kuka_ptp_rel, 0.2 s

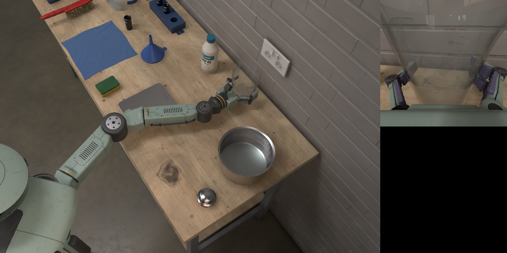R joints 16 94 96 55 -12 -32 93, 904 -615 956, 78 -62 -9, -63 -78 0, 111. Torso joints 552. Camera -87 -581 2198, 51 11 -86, 21 -98 -1

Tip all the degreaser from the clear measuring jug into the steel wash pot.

PTP_REL {A1 0.07, A2 -0.02, A3 -0.04, A4 -0.19, A5 -0.05, A6 0.12, A7 0.09}
GRIP(97.2)
